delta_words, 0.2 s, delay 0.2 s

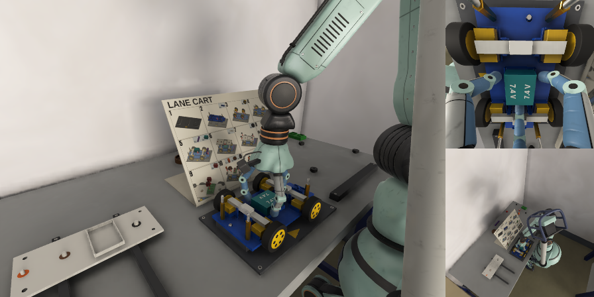R 106 307 446, -2 100 -1, -18 0 98, 70, tips 0 -43 147, 38 22 147, -36 20 147. Base. Camera 360, 0 37 93, 100 0 0

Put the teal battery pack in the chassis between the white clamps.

R right 1 up 3 away 1 open 8t500500500i500500499m490506500
